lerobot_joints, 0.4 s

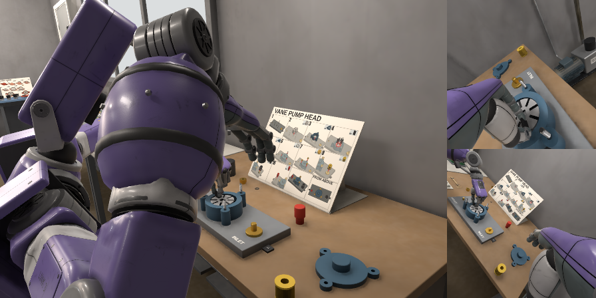R joints 148 86 -59 123 -66 101 -158, 331 -300 324, 0 -1 -100, 91 42 -1, 96, tips 16 -32 111, 21 125 112, 4 125 113, -13 126 109. L joints 128 51 -97 97 118 -61 -45, 517 132 87, 0 2 -100, -12 99 2, 6, tips 16 -32 124, 15 -61 126, 7 -45 63, -10 -43 55. Torso joints 357. Base. Camera 104 -717 517, 44 85 -30, 87 -48 -7
{"right_j1.pos": 148.3, "right_j2.pos": 85.7, "right_j3.pos": -58.9, "right_j4.pos": 122.5, "right_j5.pos": -65.9, "right_j6.pos": 100.9, "right_j7.pos": -158.4, "right_grip.pos": 100, "right_thumb_x.pos": 15.5, "right_thumb_y.pos": -32.0, "right_thumb_z.pos": 111.2, "right_index_x.pos": 21.2, "right_index_y.pos": 125.0, "right_index_z.pos": 111.8, "right_middle_x.pos": 3.6, "right_middle_y.pos": 125.0, "right_middle_z.pos": 112.6, "right_ring_x.pos": -12.7, "right_ring_y.pos": 126.0, "right_ring_z.pos": 108.6, "left_j1.pos": 128.2, "left_j2.pos": 51.2, "left_j3.pos": -96.7, "left_j4.pos": 96.7, "left_j5.pos": 118.4, "left_j6.pos": -60.6, "left_j7.pos": -45.1, "left_grip.pos": 6, "left_thumb_x.pos": 15.7, "left_thumb_y.pos": -32.2, "left_thumb_z.pos": 123.9, "left_index_x.pos": 15.4, "left_index_y.pos": -60.8, "left_index_z.pos": 125.9, "left_middle_x.pos": 6.7, "left_middle_y.pos": -45.2, "left_middle_z.pos": 62.6, "left_ring_x.pos": -10.0, "left_ring_y.pos": -43.4, "left_ring_z.pos": 55.5, "t1.pos": 357.2, "forward.pos": 0.0, "left.pos": 0.0, "turn_left.pos": 0.0}

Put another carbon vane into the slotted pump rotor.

{"right_j1.pos": 148.3, "right_j2.pos": 85.7, "right_j3.pos": -58.9, "right_j4.pos": 122.5, "right_j5.pos": -65.9, "right_j6.pos": 100.9, "right_j7.pos": -158.4, "right_grip.pos": 100, "right_thumb_x.pos": 15.5, "right_thumb_y.pos": -31.9, "right_thumb_z.pos": 111.2, "right_index_x.pos": 21.2, "right_index_y.pos": 125.4, "right_index_z.pos": 111.0, "right_middle_x.pos": 3.6, "right_middle_y.pos": 125.9, "right_middle_z.pos": 113.0, "right_ring_x.pos": -12.7, "right_ring_y.pos": 126.0, "right_ring_z.pos": 108.5, "left_j1.pos": 127.8, "left_j2.pos": 51.2, "left_j3.pos": -96.7, "left_j4.pos": 96.7, "left_j5.pos": 118.1, "left_j6.pos": -60.3, "left_j7.pos": -45.2, "left_grip.pos": 0, "left_thumb_x.pos": 15.4, "left_thumb_y.pos": -39.0, "left_thumb_z.pos": 121.9, "left_index_x.pos": 16.4, "left_index_y.pos": -52.5, "left_index_z.pos": 123.8, "left_middle_x.pos": 6.6, "left_middle_y.pos": -44.6, "left_middle_z.pos": 63.2, "left_ring_x.pos": -9.9, "left_ring_y.pos": -43.5, "left_ring_z.pos": 55.5, "t1.pos": 357.1, "forward.pos": 0.0, "left.pos": 0.0, "turn_left.pos": 0.0}
